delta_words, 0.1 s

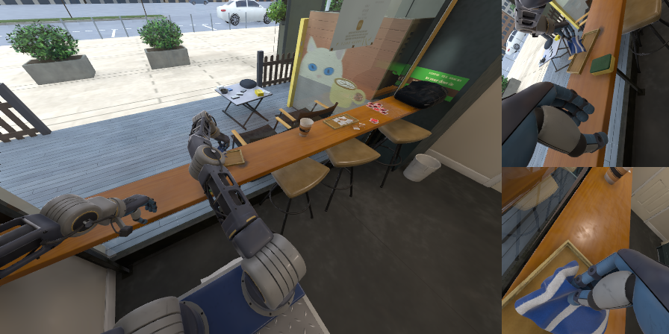R -162 616 760, -17 98 6, 96 16 22, 0, tips 11 31 106, 21 41 105, 4 44 106, -11 39 102. L -343 516 276, 0 100 0, -23 0 -97, 28, tips 12 -19 104, 18 -60 105, 3 -59 105, -10 -60 102. Head -28 46. Camera 713, 0 72 70, 100 0 0

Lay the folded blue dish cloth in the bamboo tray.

R right 1 down 10 away 3 tipaway 1t503521492i496491496m500494497r500500500 L right 0 tipaway 0 open 1t500500500m500499500
